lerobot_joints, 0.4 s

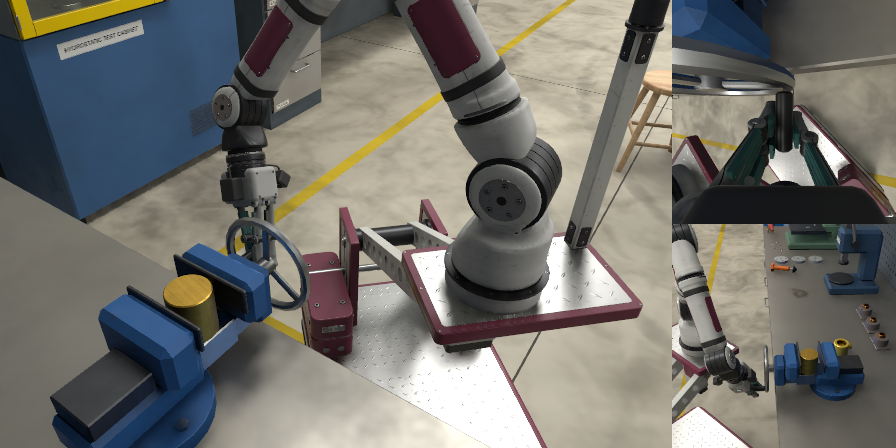R joints 131 28 17 119 25 51 -85, 233 -386 902, 52 2 -85, -65 -65 -41, 17. Torso joints 355. Camera 959 -384 1491, -80 14 -59, 17 98 0
{"j1.pos": 130.8, "j2.pos": 28.4, "j3.pos": 16.9, "j4.pos": 119.3, "j5.pos": 25.5, "j6.pos": 51.3, "j7.pos": -84.5, "grip.pos": 14, "t1.pos": 354.6}

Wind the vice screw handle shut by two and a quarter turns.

{"j1.pos": 130.5, "j2.pos": 26.1, "j3.pos": 21.3, "j4.pos": 135.2, "j5.pos": 32.1, "j6.pos": 37.8, "j7.pos": -89.2, "grip.pos": 0, "t1.pos": 354.9}
